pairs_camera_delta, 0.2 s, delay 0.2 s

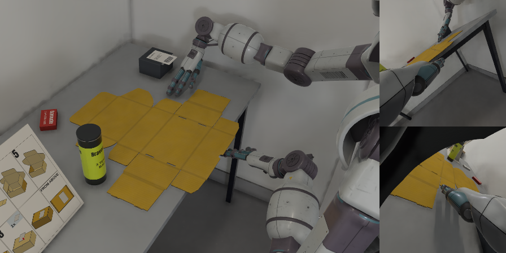R 6 -182 1779, -4 76 65, -64 48 -60, 34, tips 72 128 92, 37 175 123, 6 189 126. L 220 185 1472, -23 63 74, 74 61 -29, 34, tips 73 -128 92, 37 -175 123, 6 -189 126. Base. Camera 1810, 4 -76 -65

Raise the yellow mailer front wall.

R: position x=+0 y=+0 z=+0 grip=+1 thumb thumb_x=+0 thumb_y=+1 thumb_z=+0 index index_x=+0 index_y=+3 index_z=-4 middle middle_x=+0 middle_y=-1 middle_z=+1 | L: position x=-4 y=-22 z=-15 rotation rx=+1.2 ry=-0.8 rz=+1.1 grip=+1 thumb thumb_x=+0 thumb_y=+0 thumb_z=+0 index index_x=+1 index_y=-2 index_z=-3 middle middle_x=+0 middle_y=+0 middle_z=+0 | base forward=+0 left=+0 turn_left=+0.0
